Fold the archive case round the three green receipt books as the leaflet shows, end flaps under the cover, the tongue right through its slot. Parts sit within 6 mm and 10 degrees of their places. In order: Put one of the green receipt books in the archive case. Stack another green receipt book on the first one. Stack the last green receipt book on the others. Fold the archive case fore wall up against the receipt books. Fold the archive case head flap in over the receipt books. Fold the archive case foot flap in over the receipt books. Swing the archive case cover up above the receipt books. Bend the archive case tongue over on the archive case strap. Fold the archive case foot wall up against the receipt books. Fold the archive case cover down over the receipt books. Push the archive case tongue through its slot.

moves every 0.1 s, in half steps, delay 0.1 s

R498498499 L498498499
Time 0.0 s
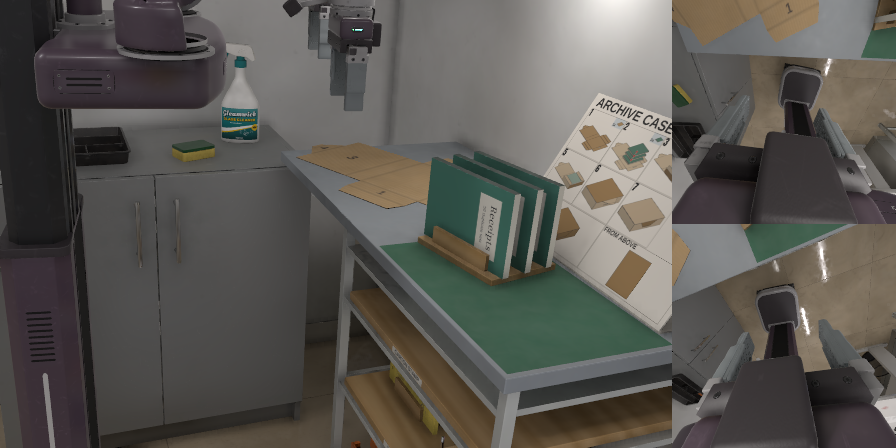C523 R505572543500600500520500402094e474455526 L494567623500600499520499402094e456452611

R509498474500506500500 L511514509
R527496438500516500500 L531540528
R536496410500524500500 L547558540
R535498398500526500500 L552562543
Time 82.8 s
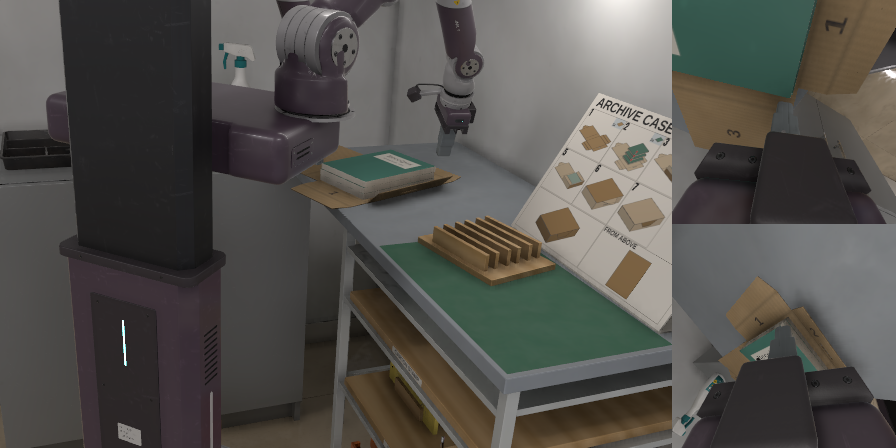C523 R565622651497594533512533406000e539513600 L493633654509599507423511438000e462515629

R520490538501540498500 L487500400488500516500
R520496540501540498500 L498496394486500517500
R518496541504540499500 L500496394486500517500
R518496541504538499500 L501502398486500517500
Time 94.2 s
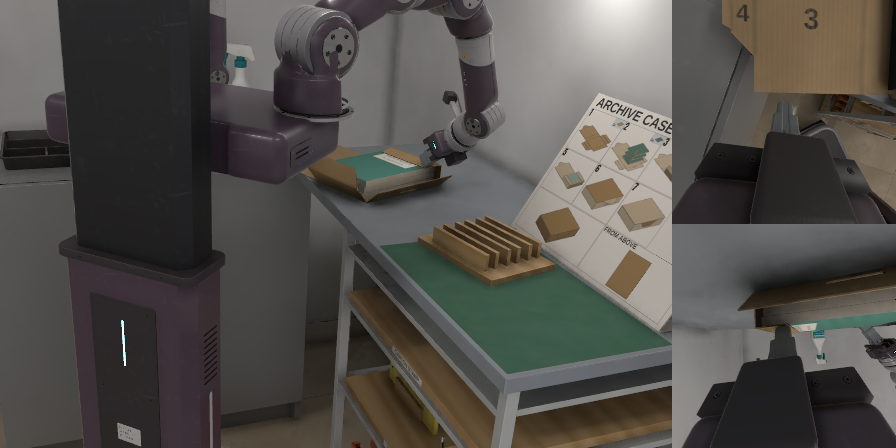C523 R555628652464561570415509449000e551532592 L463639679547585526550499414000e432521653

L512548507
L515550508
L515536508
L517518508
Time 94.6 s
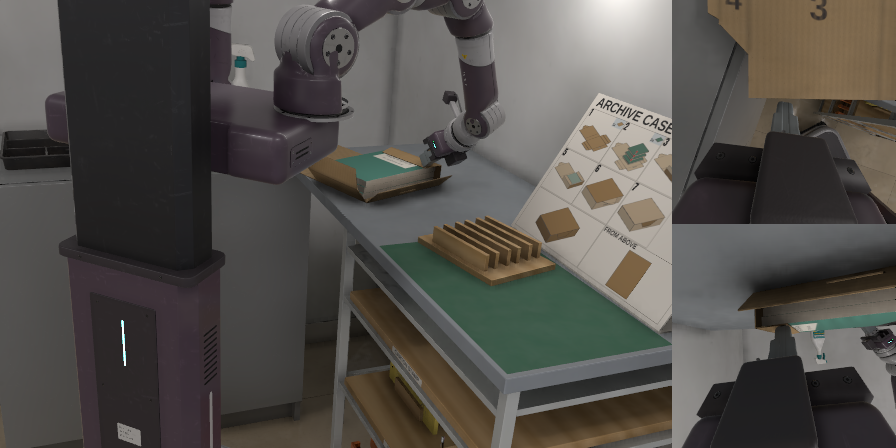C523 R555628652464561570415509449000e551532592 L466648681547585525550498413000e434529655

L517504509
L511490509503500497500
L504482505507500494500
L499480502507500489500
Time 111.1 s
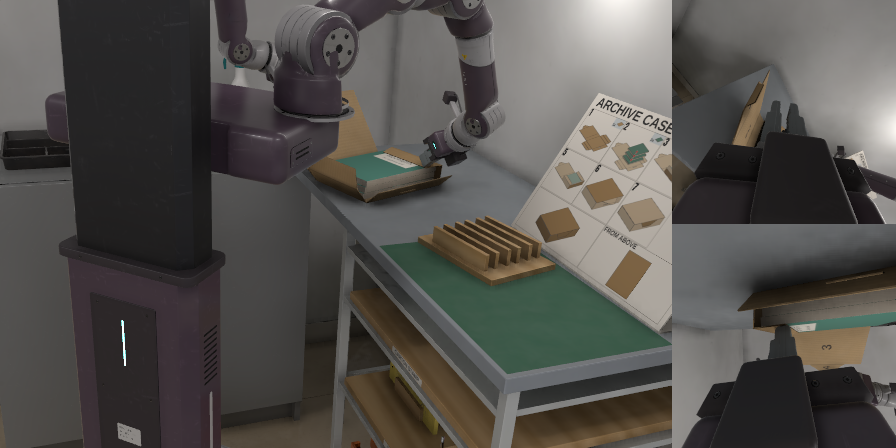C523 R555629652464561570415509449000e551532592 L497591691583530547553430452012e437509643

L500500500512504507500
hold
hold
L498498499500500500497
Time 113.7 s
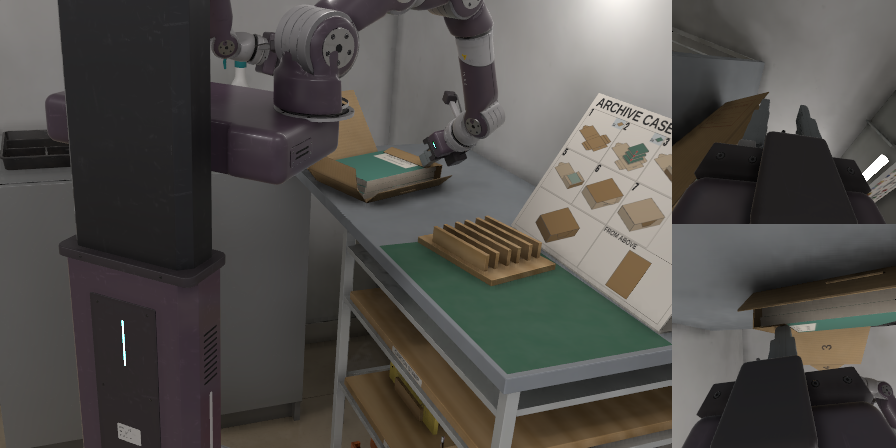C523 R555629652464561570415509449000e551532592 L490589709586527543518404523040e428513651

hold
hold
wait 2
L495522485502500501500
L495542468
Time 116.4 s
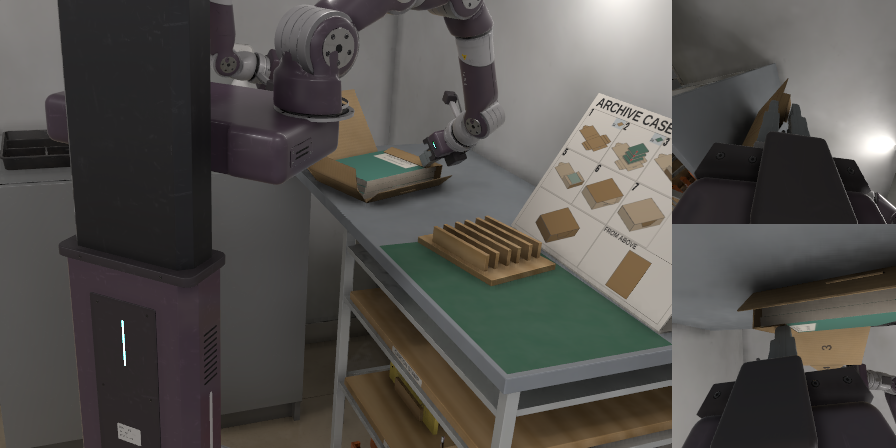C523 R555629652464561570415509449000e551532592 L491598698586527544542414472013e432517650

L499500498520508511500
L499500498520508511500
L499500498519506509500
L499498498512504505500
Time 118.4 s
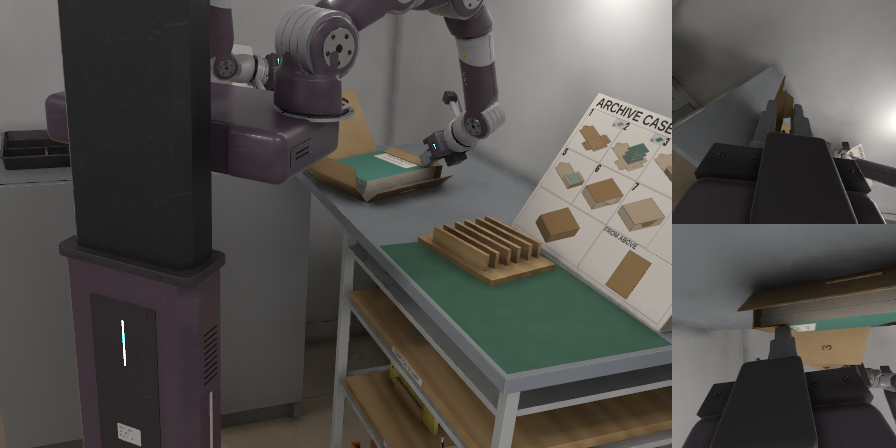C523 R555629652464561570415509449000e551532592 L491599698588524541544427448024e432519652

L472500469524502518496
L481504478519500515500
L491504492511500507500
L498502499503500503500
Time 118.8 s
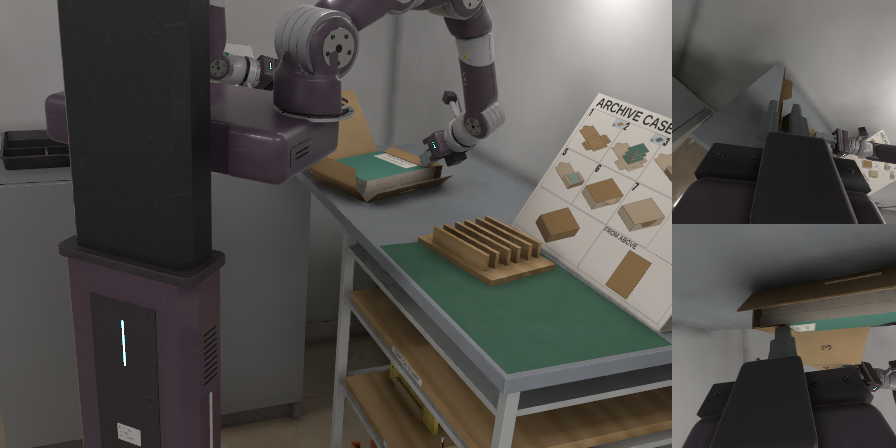C523 R555629652464561570415509449000e551532592 L487599693586527543550440437020e430517651

hold
L499498498
hold
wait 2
L498500501497500497492
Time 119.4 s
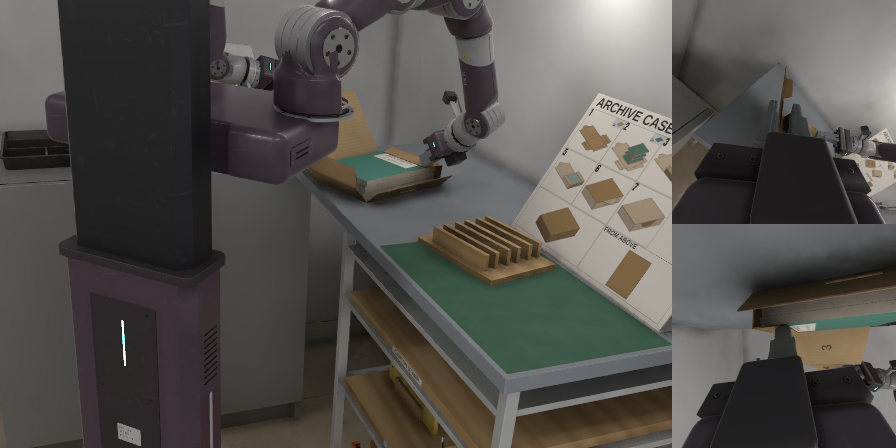C523 R555629652464561570415509449000e551532592 L486599693586527543550441437020e430517651

L498500501494500495480
L498498501494500495500
L500496500500500500500
L505492494513500509500
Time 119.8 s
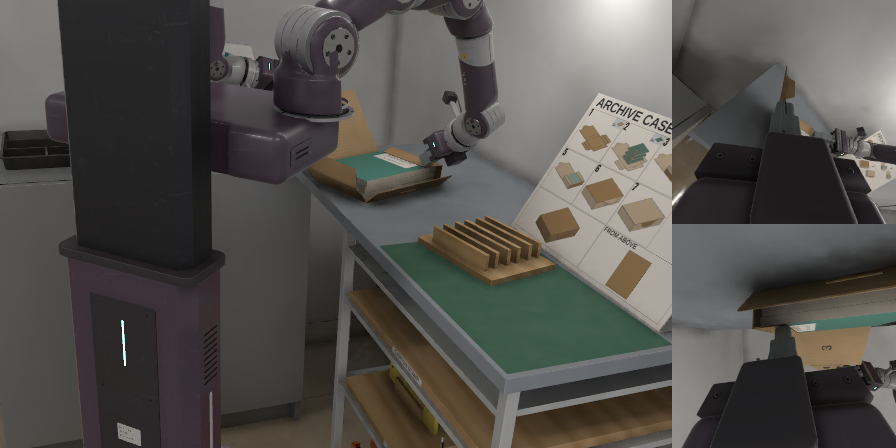C523 R555629652464561570415509449000e551532592 L486599693587526542549438439001e430518651

L509486489524500518500
L511486488528500523500
L511488488530500524500
L511490488530500524500
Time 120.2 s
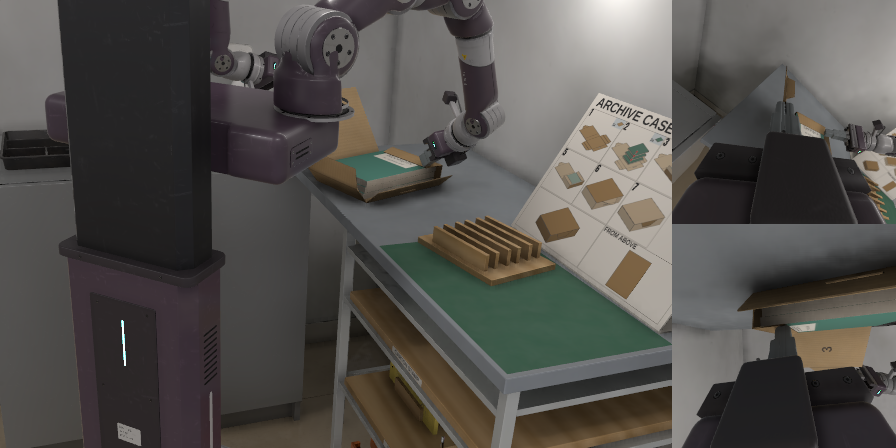C523 R555629652464561570415509449000e551532592 L488597691583530547556456430001e432514648

L509490487530500524500
L509490487530500524500
L509492487530500524500
L509492487530500524500
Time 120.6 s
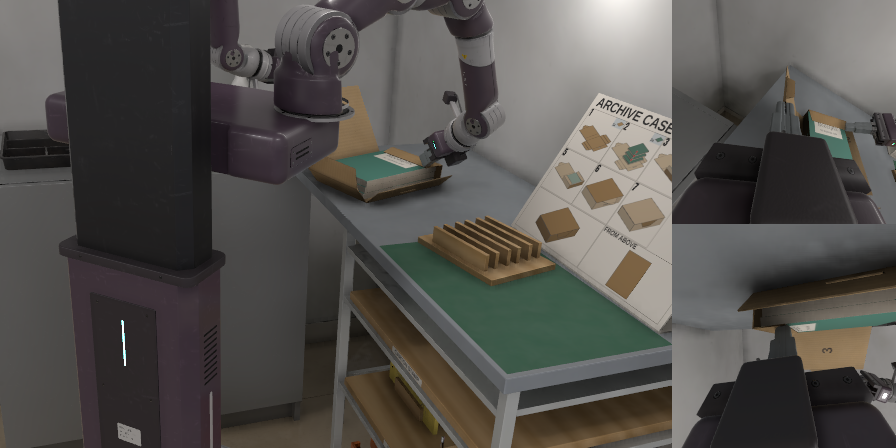C523 R555629652464561570415509449000e551532592 L490595688577533554562483423001e436510642

L509492487530500524500
L509494487530500524500
L509496487528500523500
L509494489528500523500
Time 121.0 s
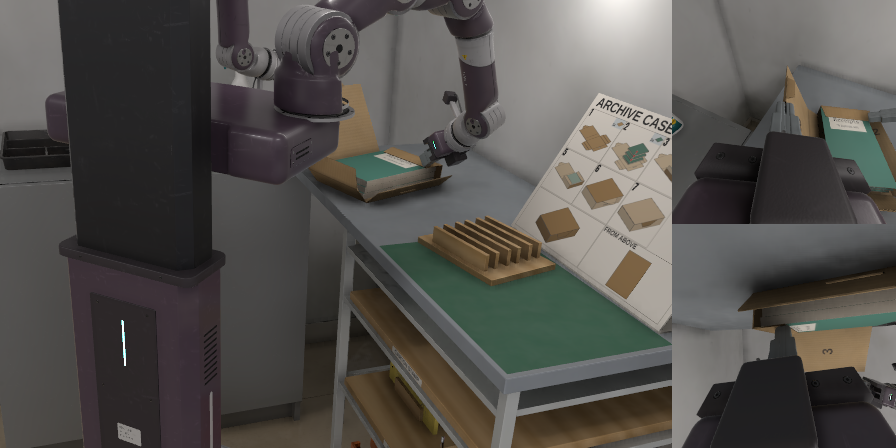C523 R555629652464561570415509449000e551532592 L492594686571534562562512423001e441508637

L509494489530500524500
L509496489530500524500
L509496489528500525500
L512498490528500525500
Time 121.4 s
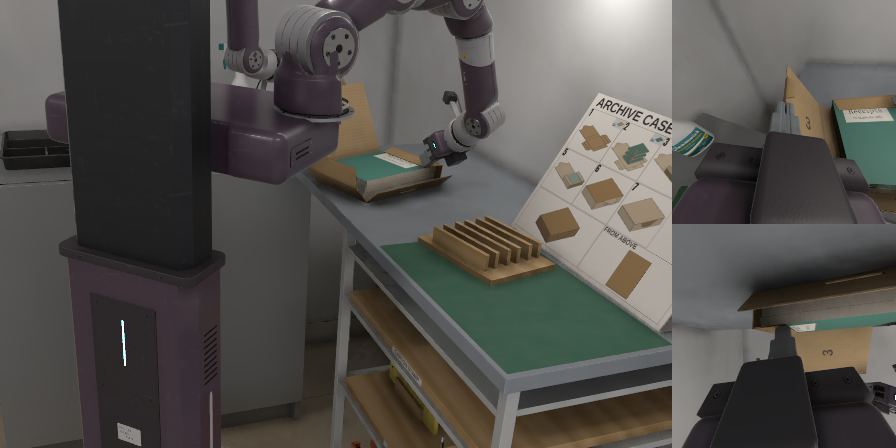C523 R555629652464561570415509449000e551532592 L494593683565532569558539428001e446508632

L512498490530500524500
L509498489530500524500
L509498489528500523500
L509500489528500523500
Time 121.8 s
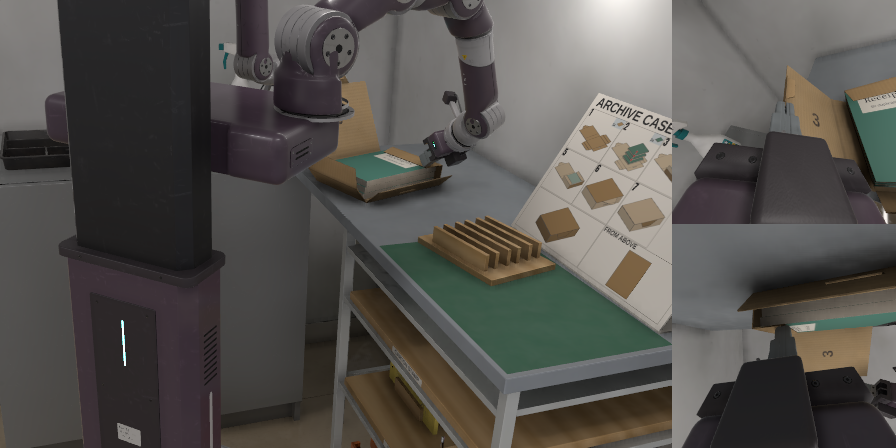C523 R555629652464561570415509449000e551532592 L496592681560527575548563439001e452509628

L509500487530500523500
L509502489530500524500
L509502489530500524500
L507502489530500523500
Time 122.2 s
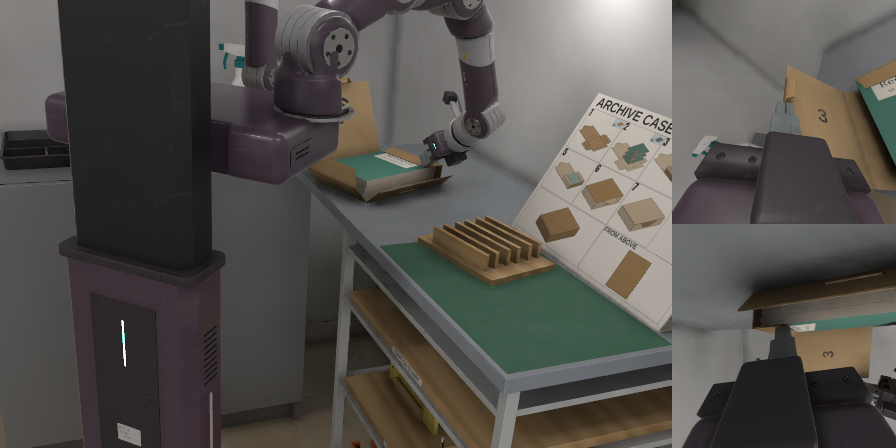C523 R555629652464561570415509449000e551532592 L498593678556520581535582455001e457513625

L508502491528500523500
L508502491528500523500
L506500492525500520500
L503498495506500505500
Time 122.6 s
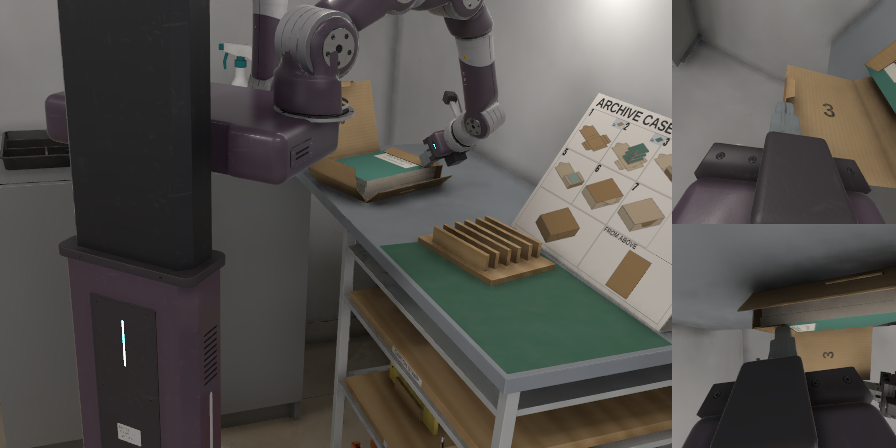C523 R555629652464561570415509449000e551532592 L500593676553512584520595474001e462518623

L498496501483500486529
L493494506472500477500
L486494510470500476531
L477494499470500477500
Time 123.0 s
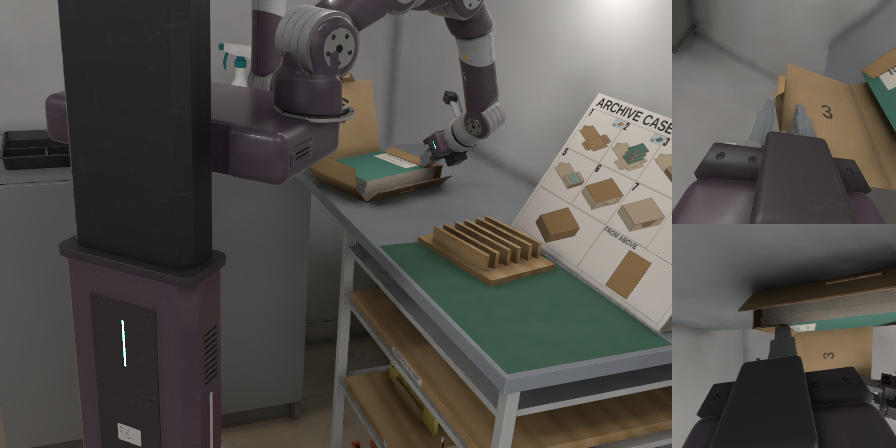C523 R555629652464561570415509449000e551532592 L499592677554516583529589464044e461516622

L466492485472500477515
L459494475471500479500
L454496470470500484511
L446500460470498490500
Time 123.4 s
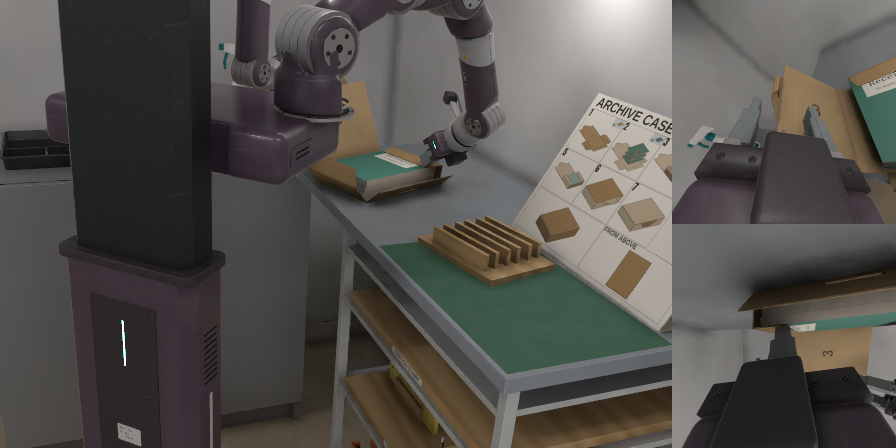C523 R555629652464561570415509449000e551532592 L492591673557525578541573446073e455510623

L442504452468496497508
L448518453465496500500
L459536454465496502500
L473560458465496502500
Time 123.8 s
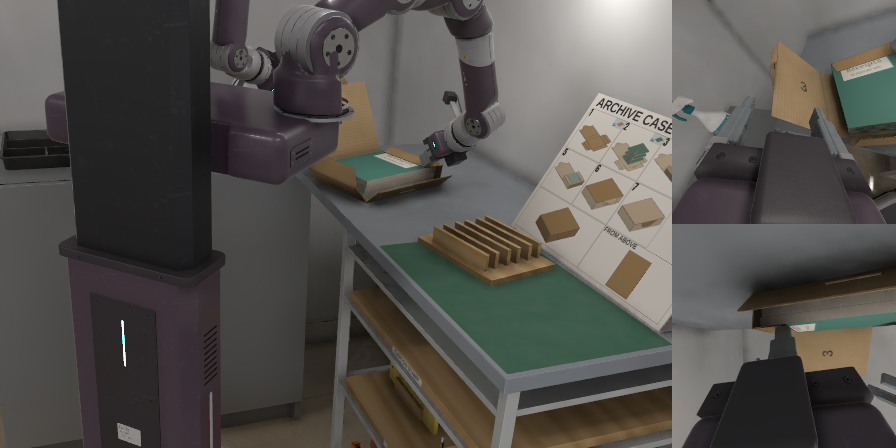C523 R555629652464561570415509449000e551532592 L481594664556541572545557432081e448502621

L486580460465498502504
L496592464465498502500
L495596462465496502500
L497592461465496502500
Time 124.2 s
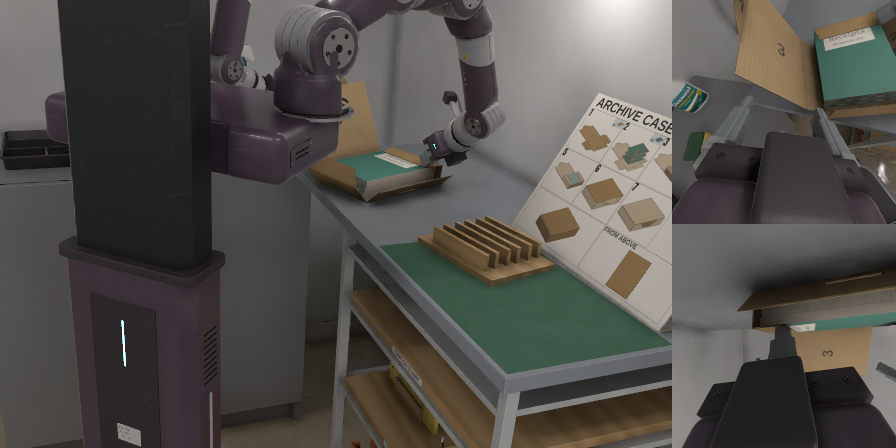C523 R555629652464561570415509449000e551532592 L479611656554559560547539421085e451507623

L497590461465498502505
L497590461465498502500
L497584463467498501500
L499552475477498500500
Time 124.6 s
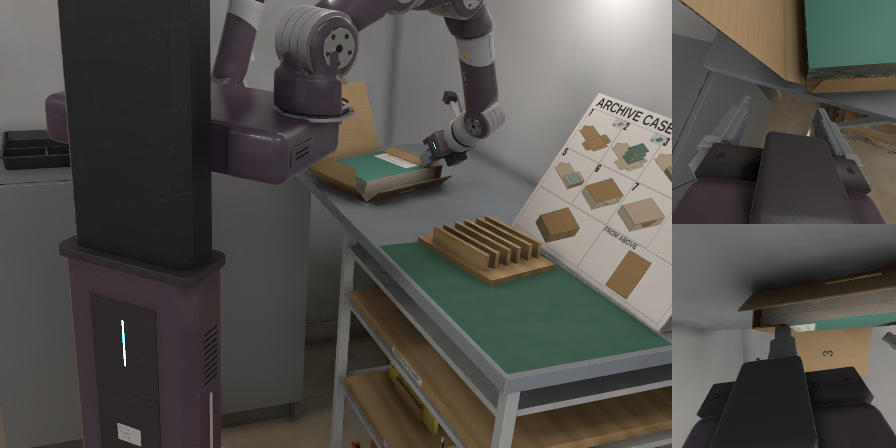C523 R555629652464561570415509449000e551532592 L479631648552573545549518415090e456519627

L499518490
hold
hold
L517500514500502500503
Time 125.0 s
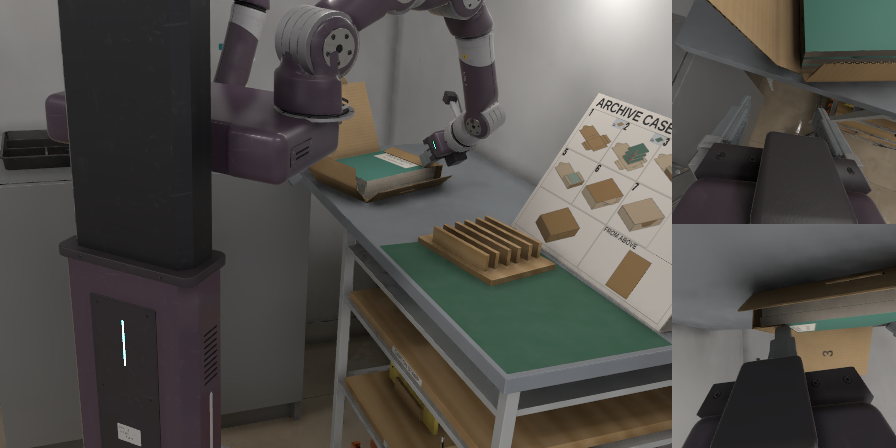C523 R555629652464561570415509449000e551532592 L479636645551576540549512414090e458524629

L531502528
L534502530499500502495
L530502523497500505494
L526500517497500505500
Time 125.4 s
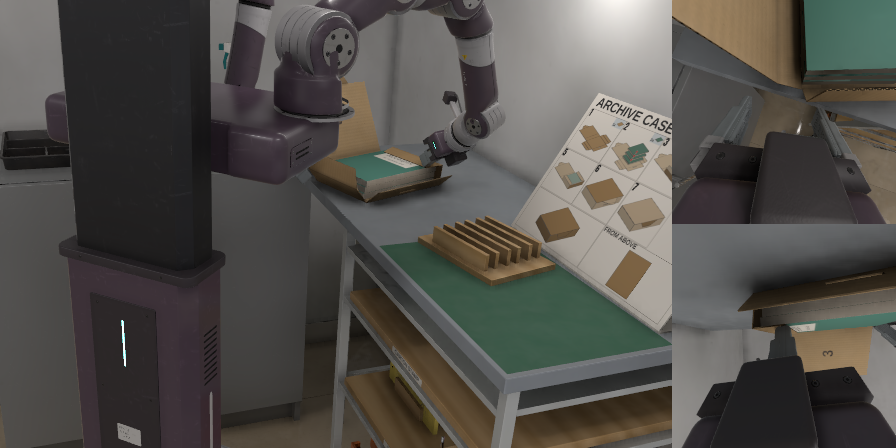C523 R555629652464561570415509449000e551532592 L485636651551577539549512414087e458523629

L522496517497500503500
L511496509
hold
hold
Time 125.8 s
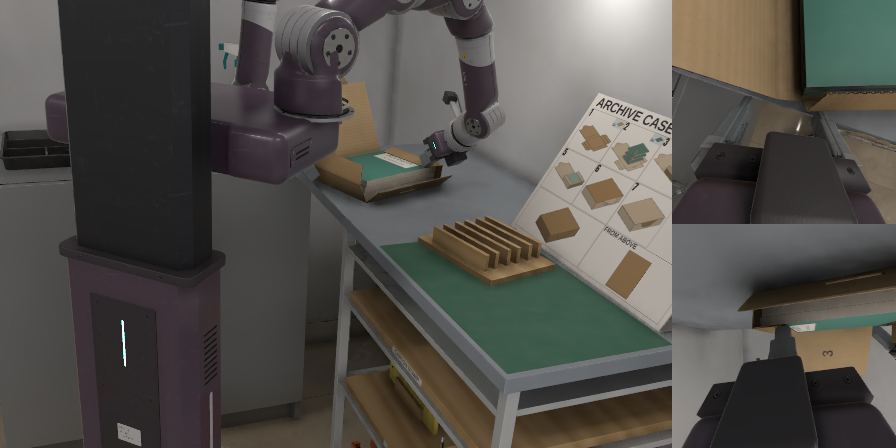C523 R555629652464561570415509449000e551532592 L488636653549579538548512413087e459522629

L506498500501502504500
L515498500502506508491
L520496498504510507500
L522494496506512507489
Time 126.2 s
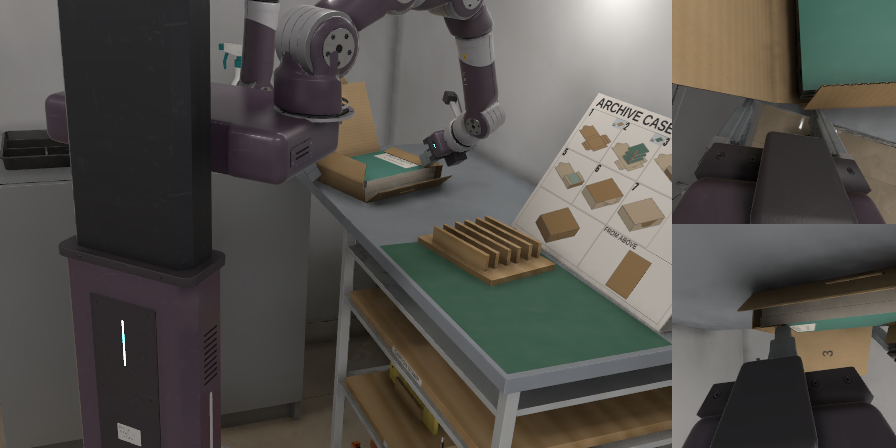C523 R555629652464561570415509449000e551532592 L491636653547580537545514412078e459521628

L521492492510516505500
L522492489514520506490
L520492490520522504500
L520492490521522502495
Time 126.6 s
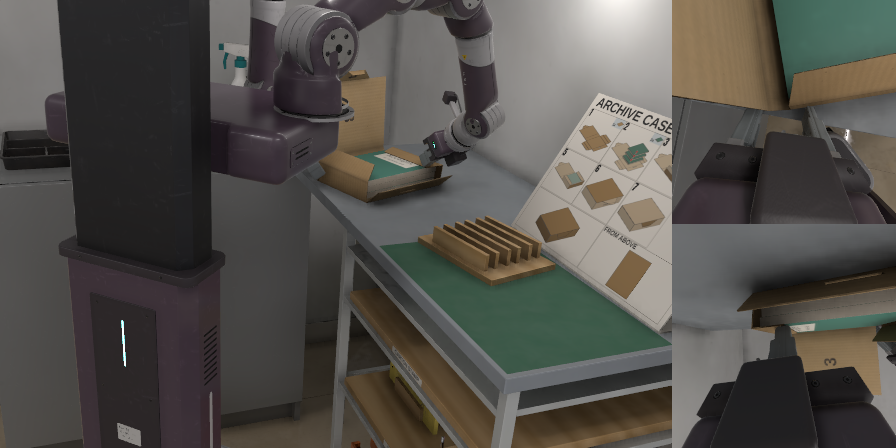C523 R555629652464561570415509449000e551532592 L495635651548579538532524409058e462520626

L517494489523522501500
L517494489523520501500
L510496493515514500500
L505498496
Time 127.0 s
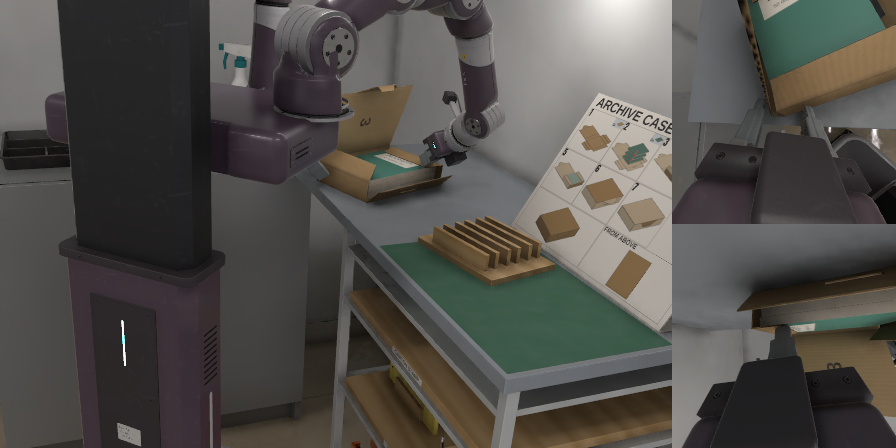C523 R555629652464561570415509449000e551532592 L498634649553573543518539410053e464522622

hold
L502498499500500500494
hold
hold
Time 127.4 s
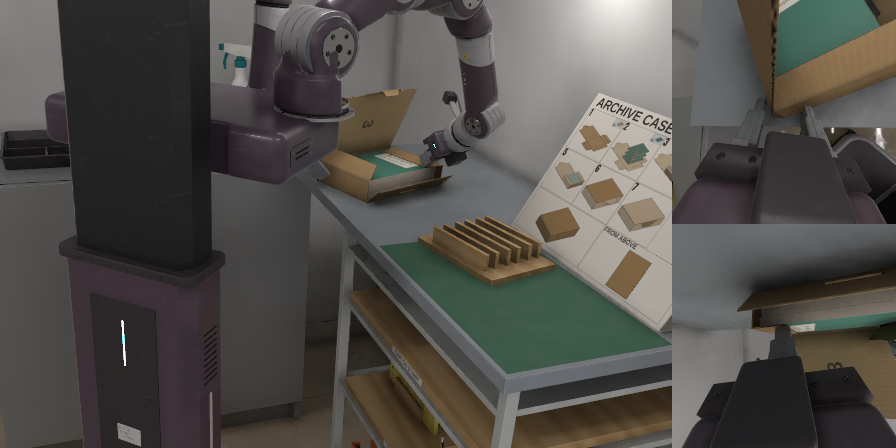C523 R555629652464561570415509449000e551532592 L499633649554573543517540410047e464523622

hold
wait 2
L500498500509510503500
L502496499519520507500
L502496501523524508500
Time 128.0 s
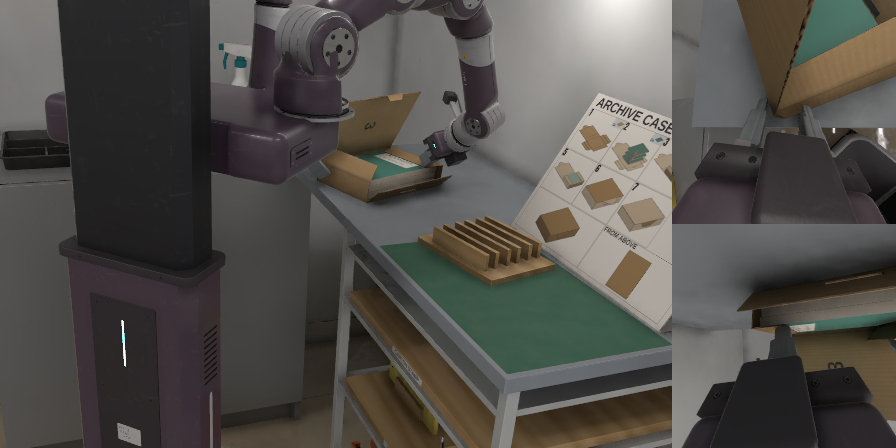C523 R555629652464561570415509449000e551532592 L499633649554572543514543411047e464523622

L505494503525524507503
L507492502525524507500
L508492500524524510494
L508494498524524512500
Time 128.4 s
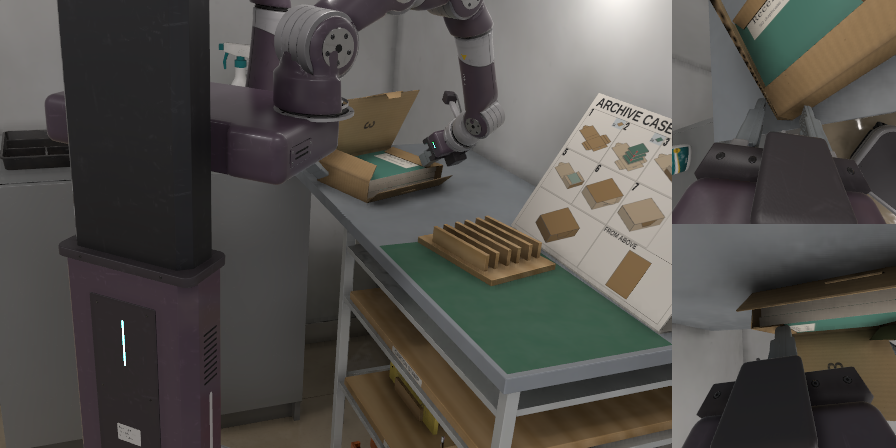C523 R555629652464561570415509449000e551532592 L499632650557568546496558419051e465524622

L507498494522522512500
L505498494515514508500
L503500497
hold
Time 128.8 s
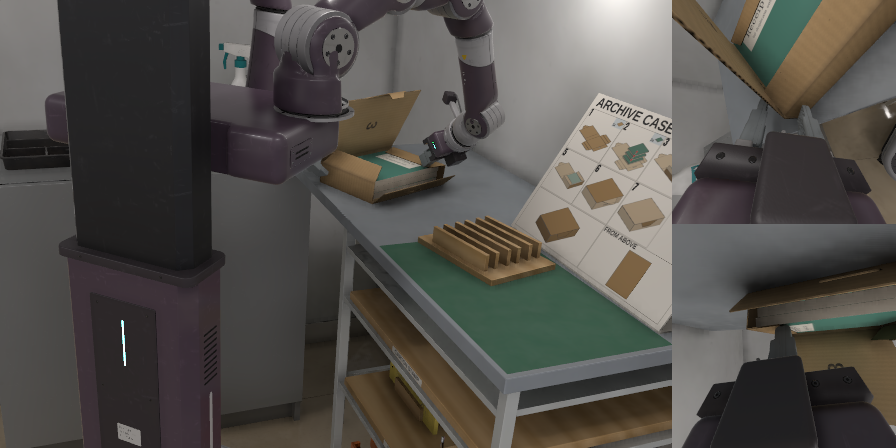C523 R555629652464561570415509449000e551532592 L500631650559566547481568429045e465525621

L503500497500502500500
L503500497500502500503
hold
L504500499500502500495
hold
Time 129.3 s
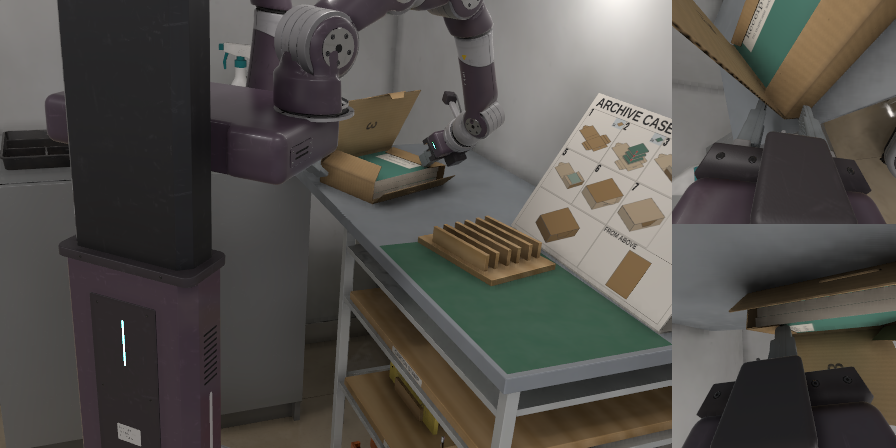C523 R555629652464561570415509449000e551532592 L500631649559565547480569430048e465525621

L501500498
hold
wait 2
L504500493491492492503
L505498490482484482508
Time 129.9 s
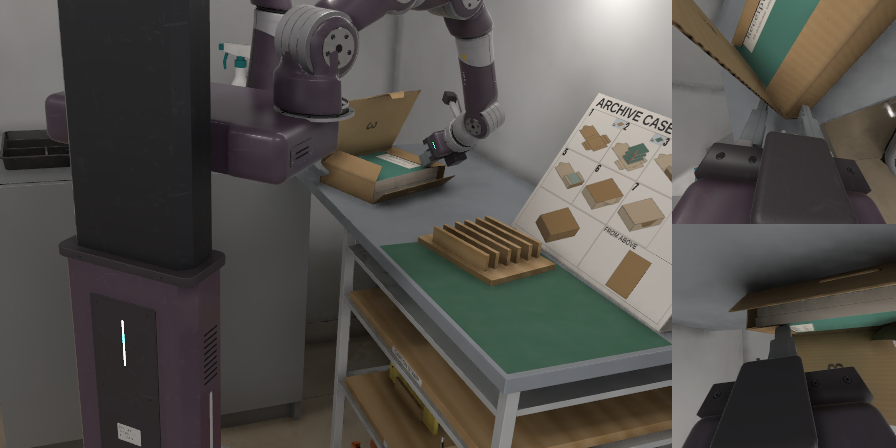C523 R555629652464561570415509449000e551532592 L501631650559565547480569430045e465525621

L507496488479480479500
L505494488479478479506
L507494488477478480500
L510494485477478480507
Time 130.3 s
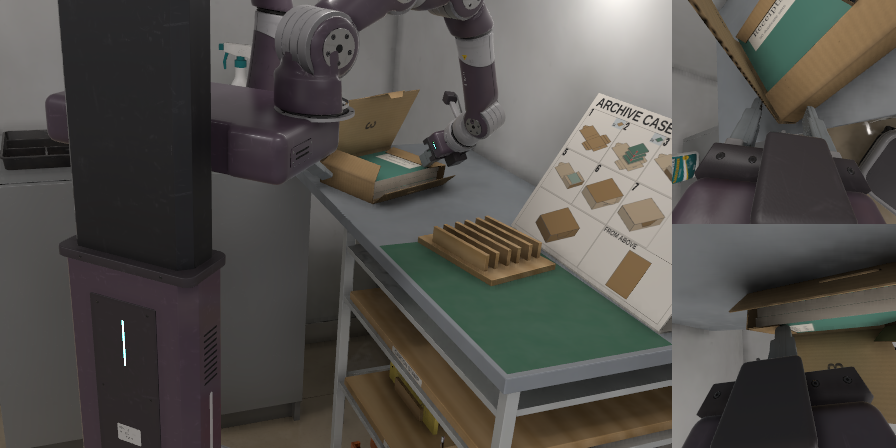C523 R555629652464561570415509449000e551532592 L502631647561564547499560420059e466525619

L512492484477480480500
L513492486477480480506
L513492488477480480500
L514492490477480480505
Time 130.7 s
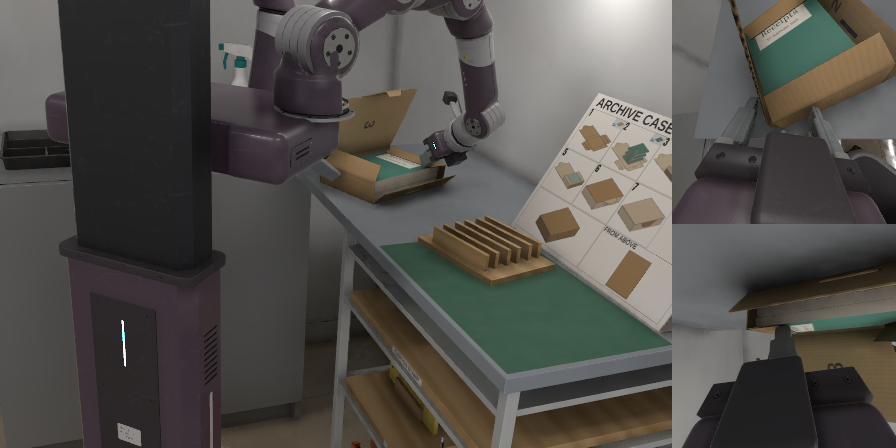C523 R555629652464561570415509449000e551532592 L504629645563562546520544413072e467525617

L517488493477480480500
L520484498477480480504
L523482506479480479500
L519482509480480481500
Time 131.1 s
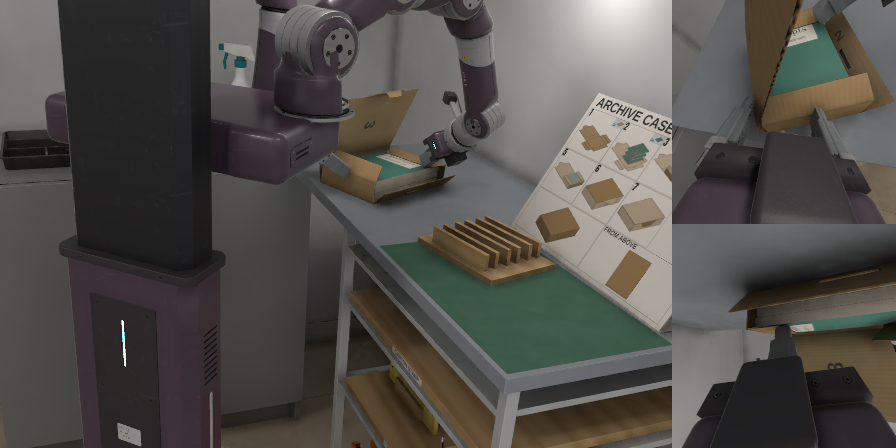C523 R555629652464561570415509449000e551532592 L508627643565560546539525411081e468524615

L517488509485484486500
L514494506493490492503
L509502503501496496500
L507508504504498499500
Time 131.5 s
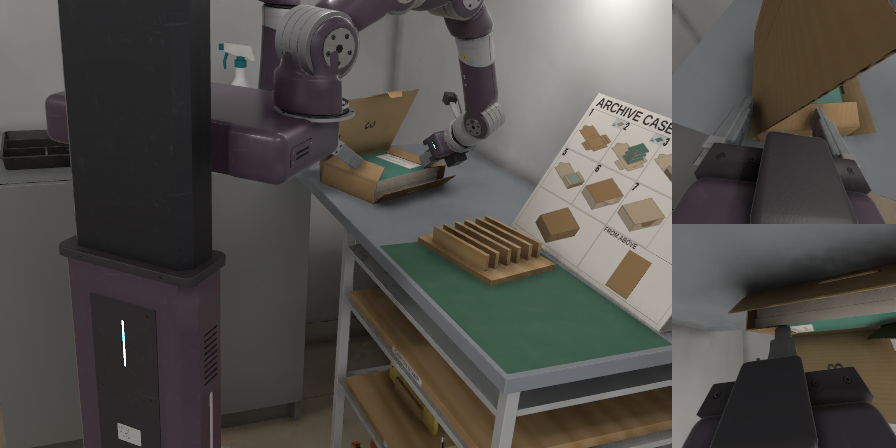C523 R555629652464561570415509449000e551532592 L512625645566559547551511415084e468522614

hold
hold
hold
L500500500
L499500498502500501503
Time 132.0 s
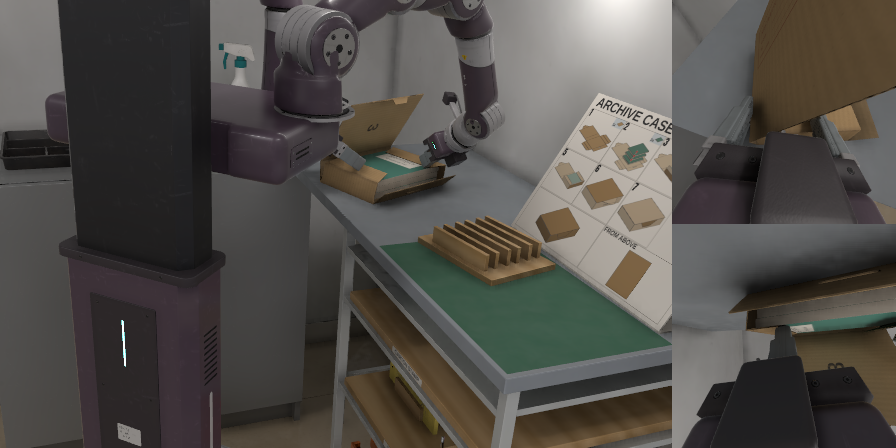C523 R555629652464561570415509449000e551532592 L513626645566557549552512415084e469524614

L501500498502502501503
L501502496503502503492
L500502494
L498502494502502501497
